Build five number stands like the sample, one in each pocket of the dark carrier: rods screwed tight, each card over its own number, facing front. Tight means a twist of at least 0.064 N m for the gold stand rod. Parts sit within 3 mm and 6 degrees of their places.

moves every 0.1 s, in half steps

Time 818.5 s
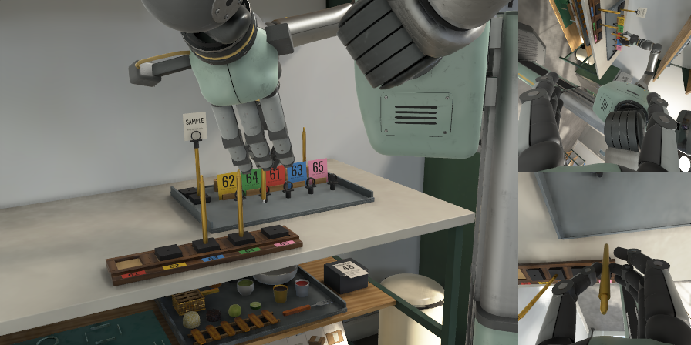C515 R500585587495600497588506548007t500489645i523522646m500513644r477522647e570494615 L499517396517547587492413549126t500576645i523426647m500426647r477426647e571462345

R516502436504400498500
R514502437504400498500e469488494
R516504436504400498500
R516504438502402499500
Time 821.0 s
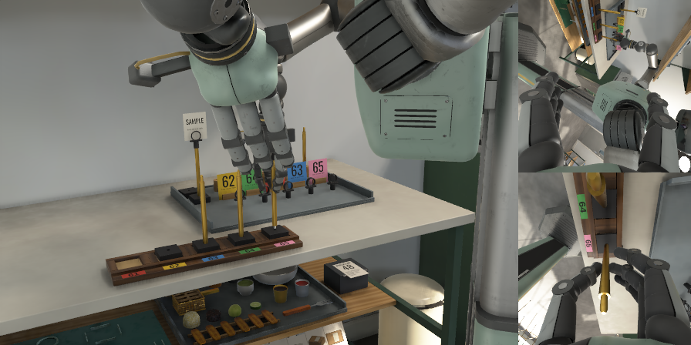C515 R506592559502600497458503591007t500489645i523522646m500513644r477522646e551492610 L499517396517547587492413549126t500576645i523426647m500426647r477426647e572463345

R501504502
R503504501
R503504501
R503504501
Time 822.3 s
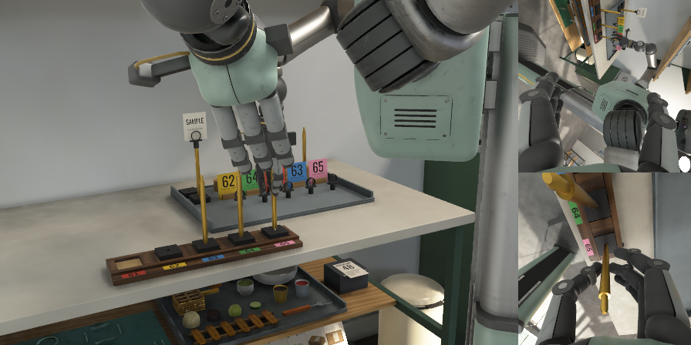C515 R505594559501600497484503599007t500489645i523522646m500513644r477522646e551493611 L499517396517547587492413549126t500576645i523426647m500426647r477426647e572463345

R503500501501602502500
R503500501500606500500
R503498501500606500500e502502499
R501500502500604500500
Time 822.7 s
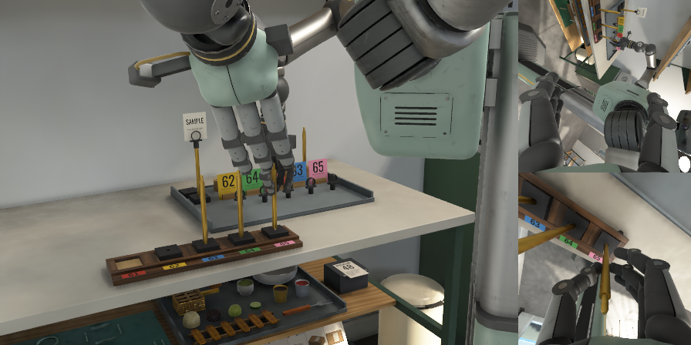C515 R505594560499600497558503581007t500489645i523522646m500513644r477522647e552494611 L499517396517547587492413549126t500576645i523426647m500426647r477426647e572463345

R501498502500602500500
R503498501500604500500
R502500499500606500500e493500499
R502500499500604500500
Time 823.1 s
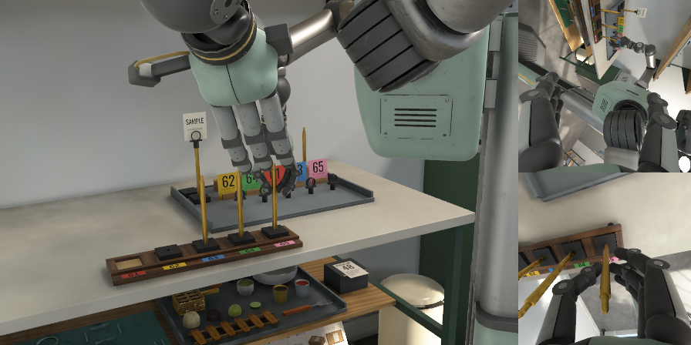C515 R505594560497600499598503518007t500489645i523522646m500513644r477522647e552495611 L499517396517547587492413549126t500576645i523426647m500426647r477426647e572463345

R503500501500606500500
R503498501500606500500e492502497
R503498501500606500500
R503498501500604500500
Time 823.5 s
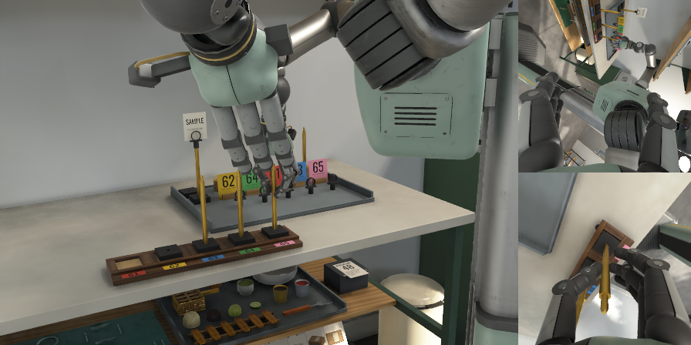C515 R505594560497600501582503443007t500489645i523522646m500513644r477522646e551496611 L499517396517547587492413549126t500576645i523426647m500426647r477426647e571462345

R503498501500604500500e492500497
R502498499500604500500e487486495
R502498499500606500500e486482493
R503500501500606500500
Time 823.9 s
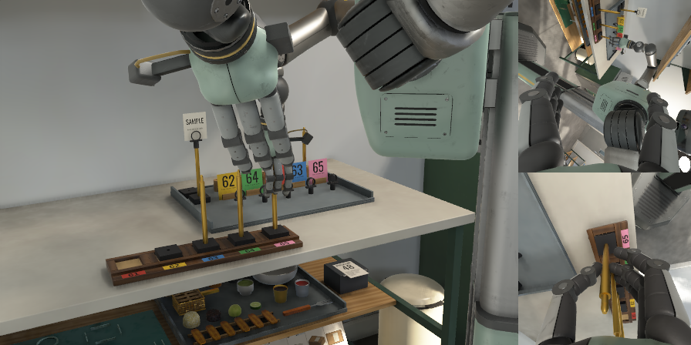C515 R505594560499600503518503402007t500489645i523522646m500513644r477522647e548494610 L499517396517547587492413549126t500576645i523426647m500426647r477426647e572463345

R503500501500604500500
R502500499500606500500e496502500
R502500499500604500500
R504500498500606500500
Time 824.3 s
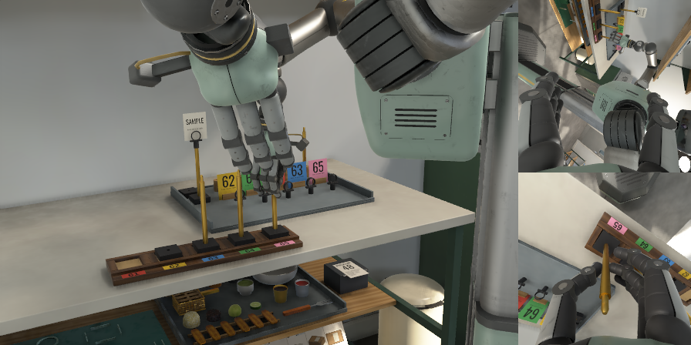C515 R506594560501600503443503418007t500489645i523522646m500513644r477522647e547495609 L499517396517547587492413549126t500576645i523426647m500426647r477426647e572463345

R504500500500604500500e503504503
R503500501500604500500e503490501
R502500499500604500500e500484500
R502498499500604500500
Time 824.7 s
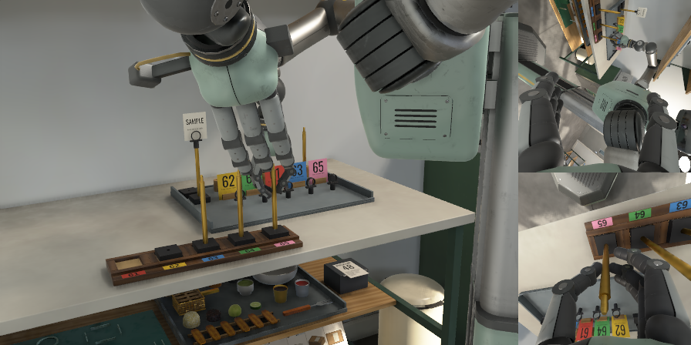C515 R506594560503600501402503481006t500489645i523522646m500513644r477522647e548494610 L499517396517547587492413549126t500576645i523426647m500426647r477426647e572463345

R502500499501588502500
R503500501501570502500e508502503
R501500502498550501500
R500500500500530500500
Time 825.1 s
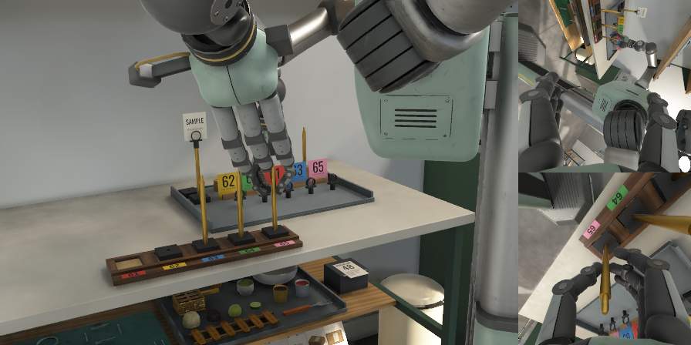C515 R506594559503600499406503535006t500489645i523522646m500513644r477522646e549495610 L499517396517547587492413549126t500576645i523426647m500426647r477426647e572463345

R500500500500514500500
hold
R503500501
hold
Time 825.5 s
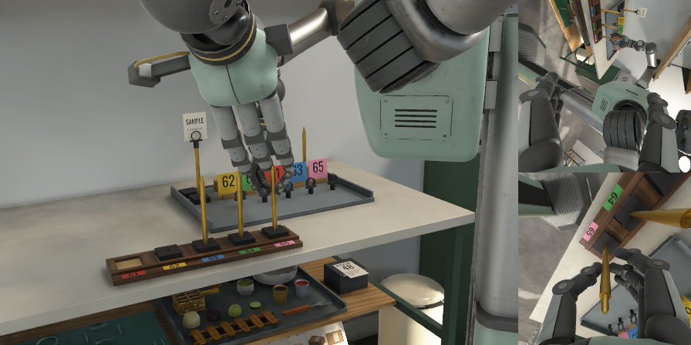C515 R506594559503600499409503541006t500489645i523522646m500513644r477522647e549495610 L499517396517547587492413549126t500576645i523426647m500426647r477426647e572463345

Rt500490500m500505499
Rt500493498
hold
Rt500493499m500507500
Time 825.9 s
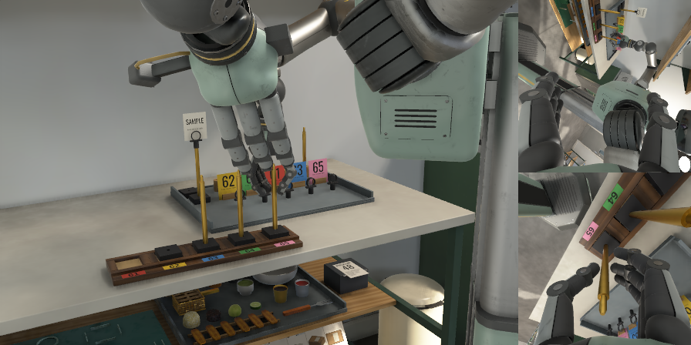C515 R506594559503600499409503541016t500483644i523522646m500517643r477522646e549495610 L499517396517547587492413549126t500576645i523426647m500426647r477426647e572463345

Rt500496501m500507503
Rt500498501m500504502
Rm500501502
Rt500501501m500500502
hold
Rt500501500
hold
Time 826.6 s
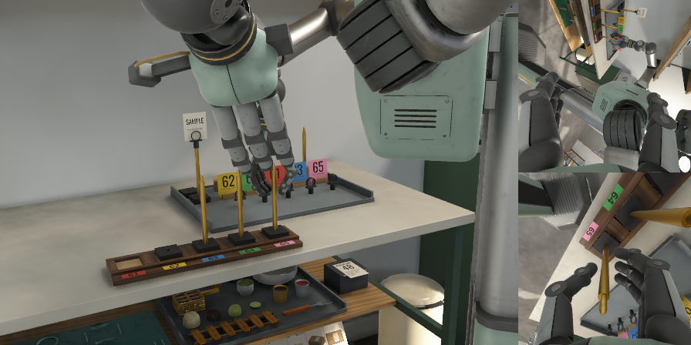C515 R506594559503600499409503541025t500480645i523522646m500523647r477522647e549495610 L499517396517547587492413549126t500576645i523426647m500426647r477426647e572463345

hold
R504498500501486502500
R504498500501466502500
R504500500501436502500
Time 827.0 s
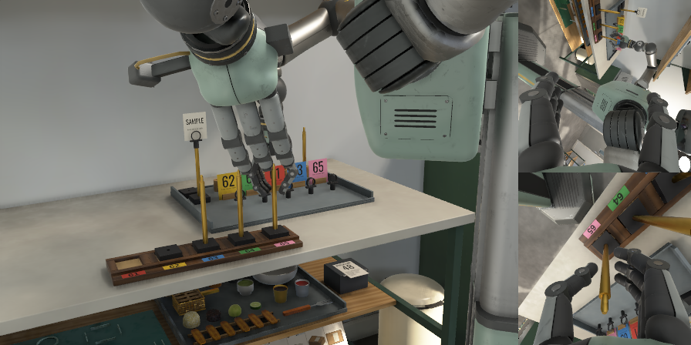C515 R506594559502600500403502524025t500481645i523522646m500523647r477522647e549495610 L499517396517547587492413549126t500576645i523426647m500426647r477426647e572463345

R504500500500410504500e502492499
R503500501500400504500
R501498502499398503500
R503498501500398500500
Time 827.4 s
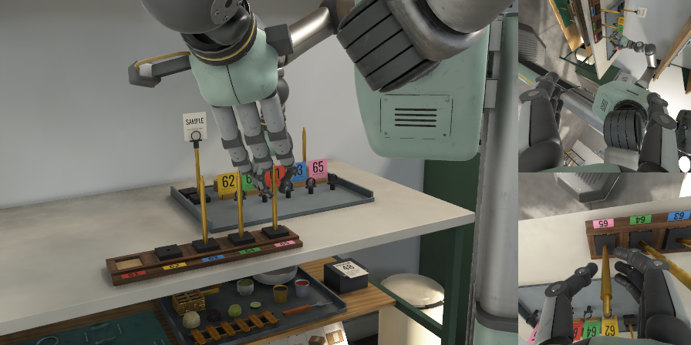C515 R506594560500600500412500453025t500481645i523522646m500523647r477522647e550494610 L499517396517547587492413549126t500576645i523426647m500426647r477426647e572463345

R501498502500398500500e497492499
R501498502500396500500
R501498502500396500500
R500500500500398500500e497492497
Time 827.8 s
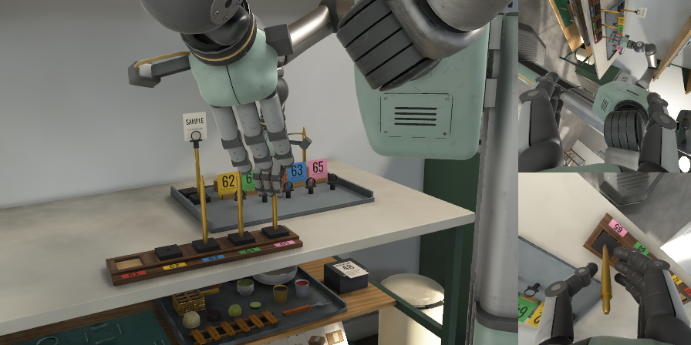C515 R506594560500600500470500405025t500481645i523522646m500523647r477522647e550493610 L499517396517547587492413549126t500576645i523426647m500426647r477426647e572462345

R500498500500398500500
R501498502501398502500
R500498500500398500500e498492501
R500500500500398500500
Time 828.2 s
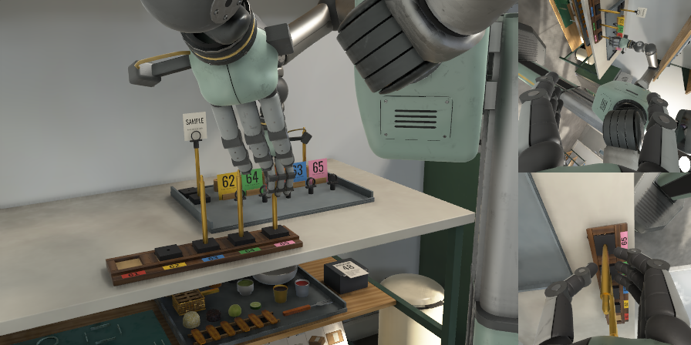C515 R506594560500600500544500410025t500481645i523522646m500523647r477522647e549491610 L499517396517547587492413549126t500576645i523426647m500426647r477426647e572463345

R500500500500398500500
R502500499500398500500e495492498
R504498498500396500500
R504498498501398502500
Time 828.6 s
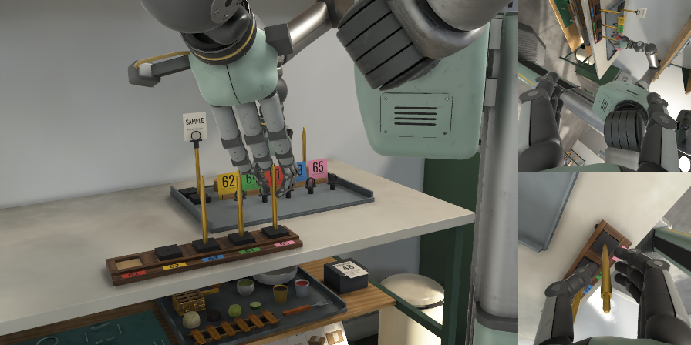C515 R505594560500600500594500466025t500481645i523522646m500523647r477522647e548490609 L499517396517547587492413549126t500576645i523426647m500426647r477426647e572462345

R503500497500400500500e497494497
R501498497500400500500
R502498499500398500500
R502498499500398500500e495490498
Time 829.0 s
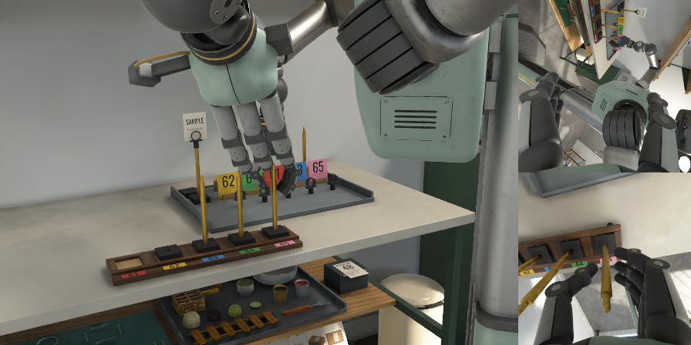C515 R505594559500600500591500541025t500481645i523522646m500523647r477522647e548489609 L499517396517547587492413549126t500576645i523426647m500426647r477426647e572463345

R504500498500400500500
R504500498500400500500
R504500500500398500500e506514504
R503498501500398500500
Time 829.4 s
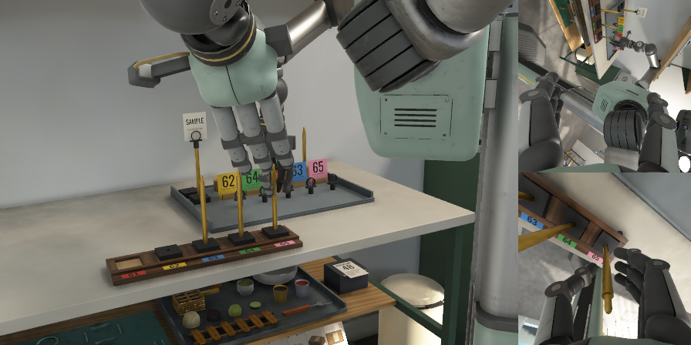C515 R505594559501600500539500592025t500481645i523522646m500523647r477522647e548489609 L499517396517547587492413549126t500576645i523426647m500426647r477426647e572463345

R505498502500400500500
R504498500500398500500
R504500500500400500500e497492499
R502498499500412500500
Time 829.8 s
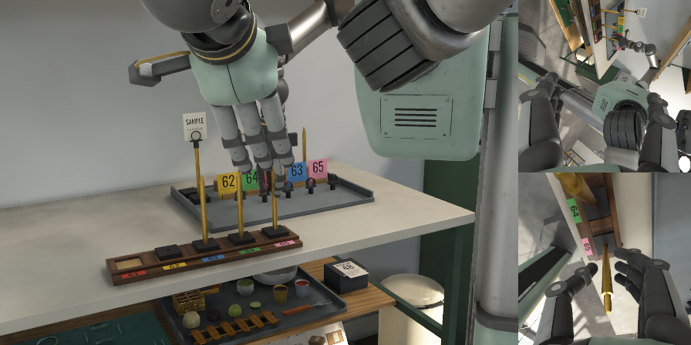C515 R506594559501600500466500594025t500481645i523522646m500523647r477522647e548489609 L499517396517547587492413549126t500576645i523426647m500426647r477426647e572463345

R502498499498430501500
R504500500500452500500
R503500503500470500500
R503498501500484500500
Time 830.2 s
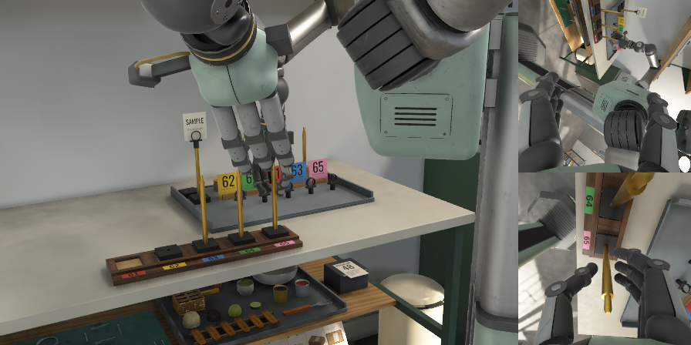C515 R506594559501600500438500578025t500481645i523522646m500523647r477522647e548488609 L499517396517547587492413549126t500576645i523426647m500426647r477426647e572462345

R503498501
hold
hold
Rt500509500m500495501
Rm500489497
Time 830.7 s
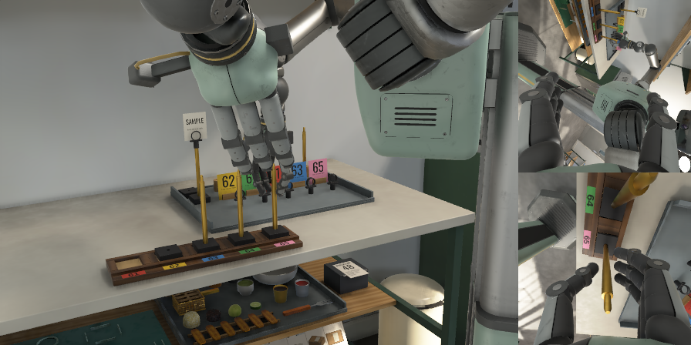C515 R506594559501600500437500578019t500484645i523522646m500521647r477522647e548488609 L499517396517547587492413549126t500576645i523426647m500426647r477426647e572462345

Rt500509500m500489497
Rt500505500m500489496
Rt500503500m500490496
Rt500505499m500490496
Rt500507499
Rt500509498
Rt500510497
Rt500510495
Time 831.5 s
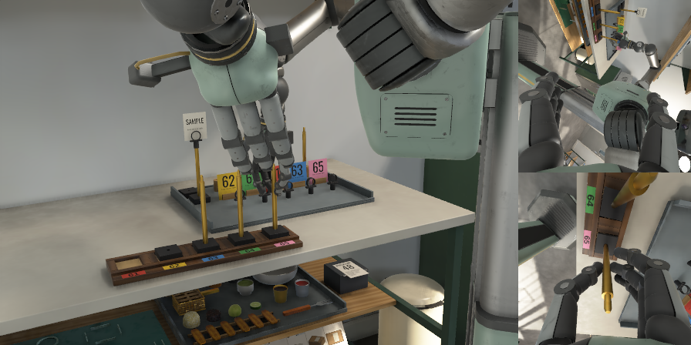C515 R506594559501600500437500578007t500490646i523522646m500515645r477522647e548488609 L499517396517547587492413549126t500576645i523426647m500426647r477426647e572462345

Rt500510494
hold
hold
hold
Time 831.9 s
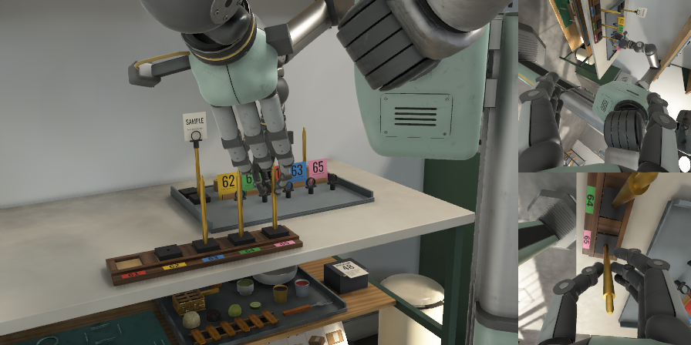C515 R506594559501600500437500578007t500491645i523522646m500516645r477522647e548488609 L499517396517547587492413549126t500576645i523426647m500426647r477426647e572462345

R502500499501516502500
R503500497501536502500e497498499
R501500497500566500500
R500500500500594500500
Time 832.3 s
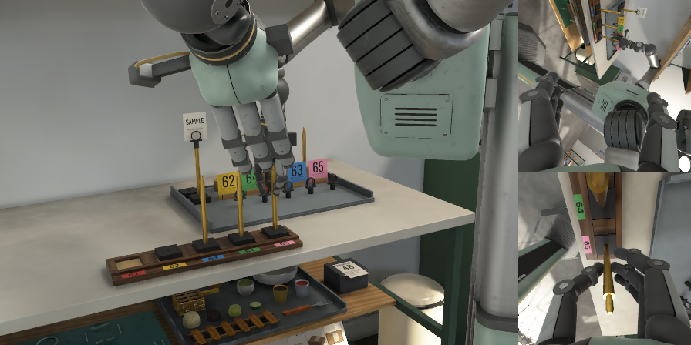C515 R506594559500600501470500595007t500491644i523522646m500516645r477522647e547489609 L499517396517547587492413549126t500576645i523426647m500426647r477426647e572463345

R500500500498606501500e500504500
R498500501498608501500
R498500501500610500500
R499500503500610500500
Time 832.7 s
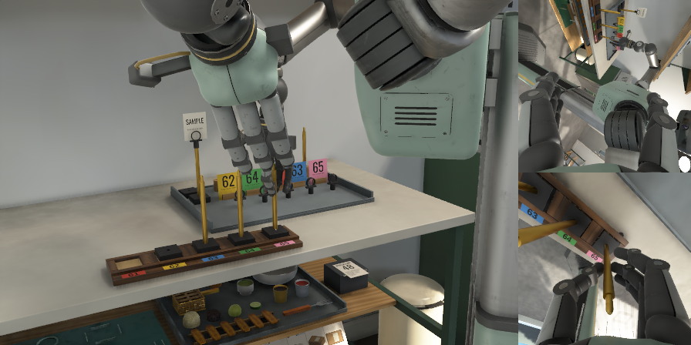C515 R505594559500600500548500588007t500491644i523522646m500516645r477522647e547490609 L499517396517547587492413549126t500576645i523426647m500426647r477426647e572462345

R499498503500610500500e503504501
R502498504500608500500
R502498504500608500500
R500500504500608500500e504504505
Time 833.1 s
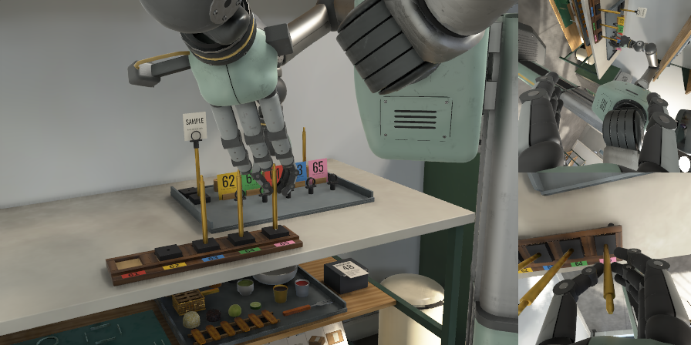C515 R505594560500600500597500525007t500491644i523522646m500516645r477522647e548492609 L499517396517547587492413549126t500576645i523426647m500426647r477426647e572463345

R500500504501610502500
R502500504501610502500
R503500503500608500500e503504503
R504500505500610500500
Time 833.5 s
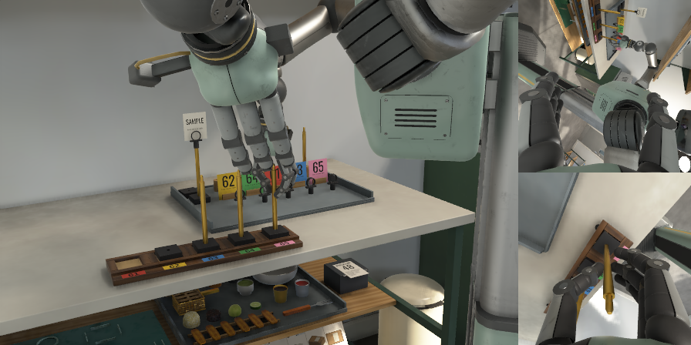C515 R505594560500600500585500447007t500491644i523522646m500516645r477522647e549493610 L499517396517547587492413549126t500576645i523426647m500426647r477426647e572463345

R504500505500610500500
R505500502500608500500e506504504
R505500502501610502500
R504500500501608502500
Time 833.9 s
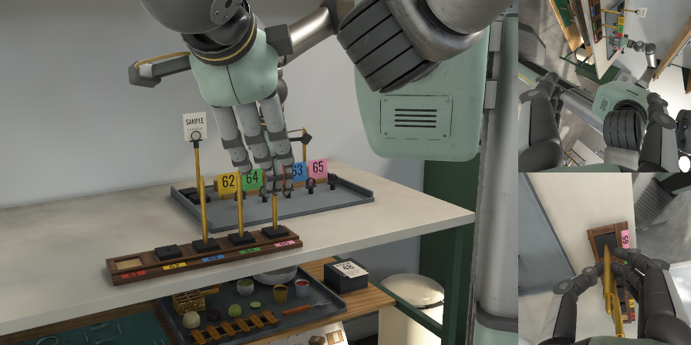C515 R506594561499600501519501402007t500491644i523522646m500516645r477522647e550494610 L499517396517547587492413549126t500576645i523426647m500426647r477426647e572463345

R504500500498608501500e505504502
R504500500498610501500
R506500499500608500500
R505500498500610500500
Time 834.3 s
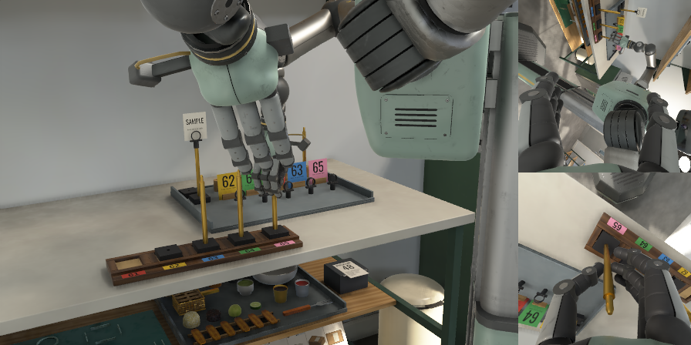C515 R506594560500600500442500419007t500491644i523522646m500516645r477522647e551496611 L499517396517547587492413549126t500576645i523426647m500426647r477426647e572463345

R505500496500608500500e497502499
R505500496500610500500
R503500497500610500500
R503500497500606500500e498502501
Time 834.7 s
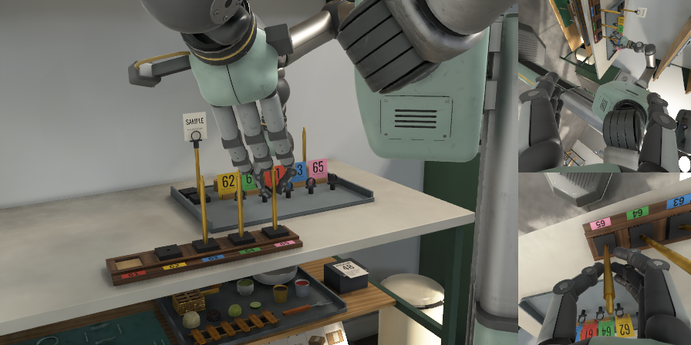C515 R507594560500600501401500486007t500491644i523522646m500516645r477522647e551497611 L499517396517547587492413549126t500576645i523426647m500426647r477426647e572463345

R503500497500592500500
R501500497500572500500
R502500499500548500500
R503498501500530500500
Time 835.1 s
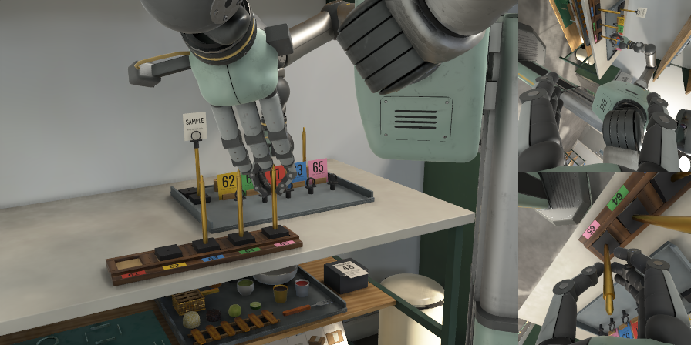C515 R507594559500600501406500534007t500491644i523522646m500516645r477522647e551497611 L499517396517547587492413549126t500576645i523426647m500426647r477426647e572464345

R503498501500514500500
hold
hold
Rt500491500m500506500
Rt500494498m500505499
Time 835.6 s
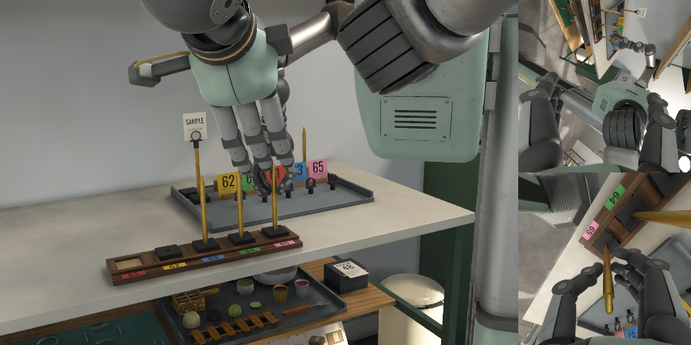C515 R506594559500600501407500537011t500488644i523522646m500518645r477522647e551498611 L499517396517547587492413549126t500576645i523426647m500426647r477426647e572464345

Rt500494498
Rt500491499m500506500
Rt500494501m500504501
Rt500496502m500502502
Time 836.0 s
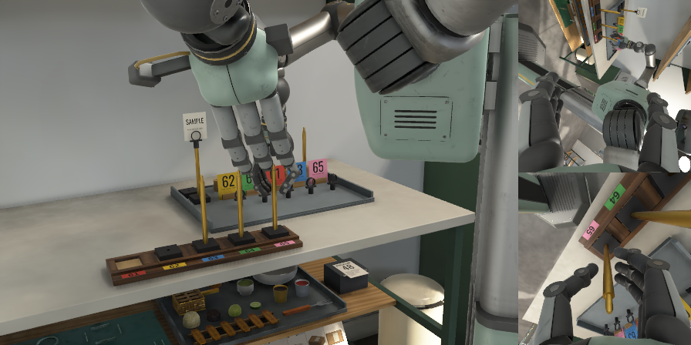C515 R507594559500600501407500537026t500480644i523522646m500524646r477522647e551497611 L499517396517547587492413549126t500576645i523426647m500426647r477426647e572464345

Rt500499502
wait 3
R500500500500486500500
R500500500500464500500
R500498500498434501500e500492500
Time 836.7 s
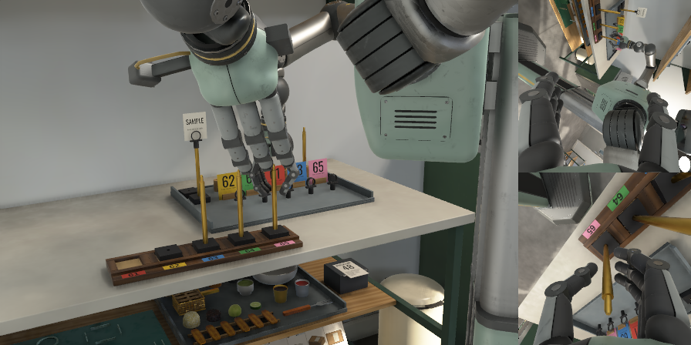C515 R506594559500600501403500525025t500480645i523522646m500523646r477522647e550498611 L499517396517547587492413549126t500576645i523426647m500426647r477426647e572464345

R501498502498406501500
R500500504501392502500
R502502504501390502500e499494498
R501498502500392500500
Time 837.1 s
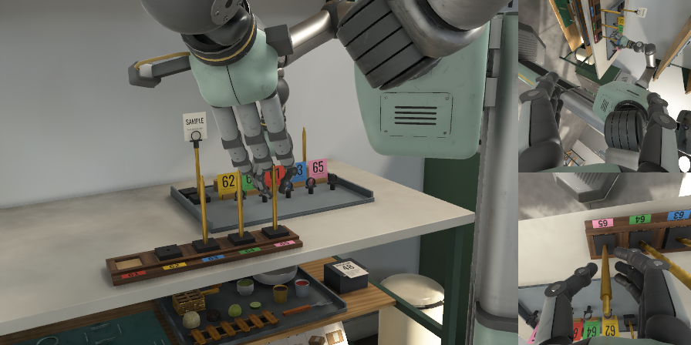C515 R506595560499600500412500452025t500480645i523522646m500523646r477522647e551496611 L499517396517547587492413549126t500576645i523426647m500426647r477426647e571462345

R500498500500392500500
R500500500500390500500
R500500500500388500500e495492498
R500498500500390500500
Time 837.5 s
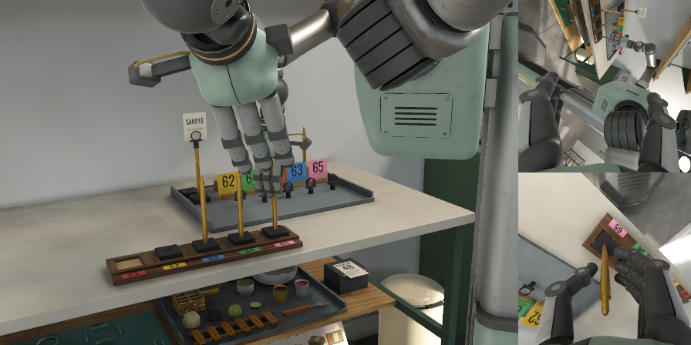C515 R506595560500600500474500403025t500480645i523522646m500523646r477522647e550495611 L499517396517547587492413549126t500576645i523426647m500426647r477426647e572462345

R502498499501390502500
R502498499501390502500e497494497
R502498499500390500500
R499498498500390500500
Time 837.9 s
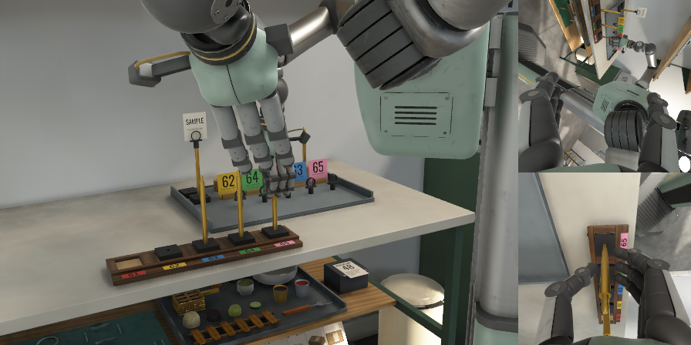C515 R505594560499600500554500416025t500480645i523522646m500523646r477522647e550494610 L499517396517547587492413549126t500576645i523426647m500426647r477426647e571462345

R501500497500392500500e494492496
R502500499500390500500
R503498501501390502500
R502498499501388502500e497492497
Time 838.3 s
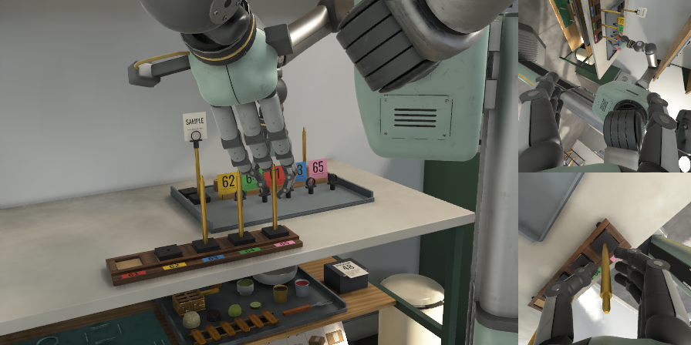C515 R505594559500600499598500481025t500480645i523522646m500523646r477522647e549493610 L499517396517547587492413549126t500576645i523426647m500426647r477426647e572463345

R504498498500390500500
R504498498500392500500
R504500498501392502500e497492497
R504500498501392502500
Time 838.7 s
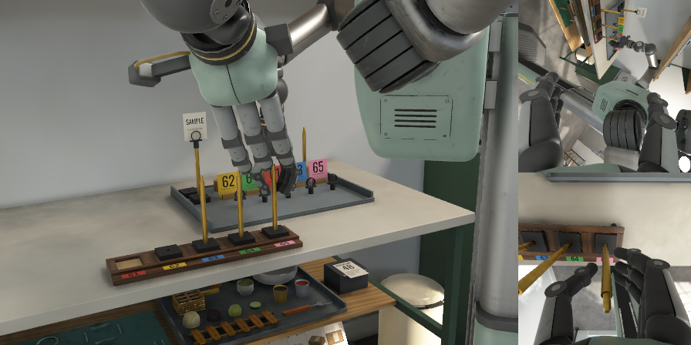C515 R505594559500600499581500559025t500480645i523522646m500523646r477522647e548491609 L499517396517547587492413549126t500576645i523426647m500426647r477426647e572463345

R504500500500390500500
R504500500500392500500
R503498501500392500500e497490497
R503498501500390500500
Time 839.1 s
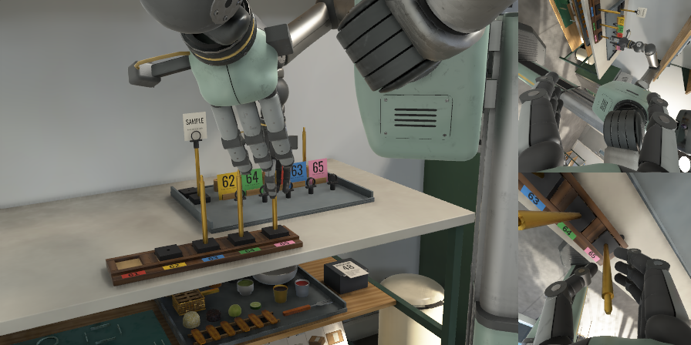C515 R506594559500600500512500599025t500480645i523522646m500523646r477522647e548490609 L499517396517547587492413549126t500576645i523426647m500426647r477426647e572463345

R503498501500394500500
R504500500500408500500
R503500503501428502500e499492498
R503500503501450502500
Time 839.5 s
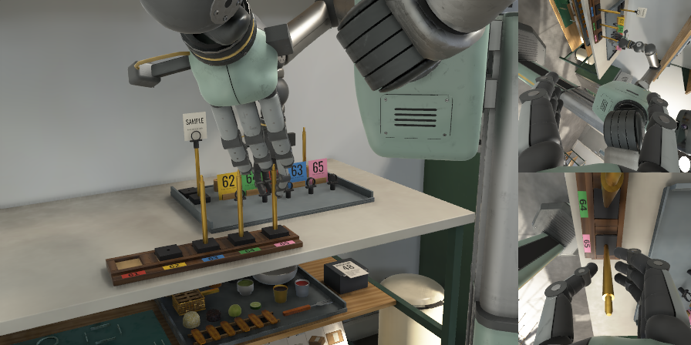C515 R506595559500600500447500585025t500480645i523522646m500523646r477522647e548489609 L499517396517547587492413549126t500576645i523426647m500426647r477426647e572463345

R503498501500468500500
hold
R502498499500496500500
hold
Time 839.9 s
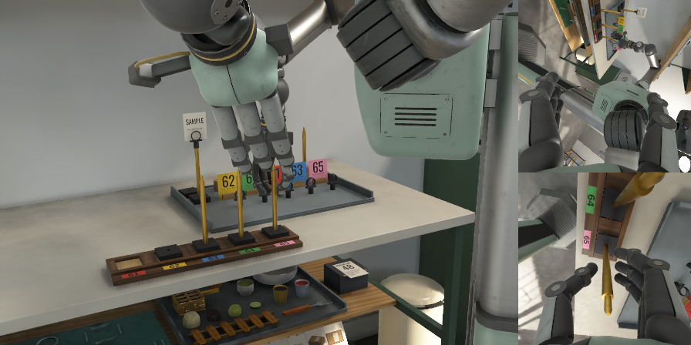C515 R506594559500600500435500576025t500480645i523522646m500523646r477522647e548488609 L499517396517547587492413549126t500576645i523426647m500426647r477426647e572462345

hold
Rt500509500m500495501
Rm500490497
Rt500509500m500489497
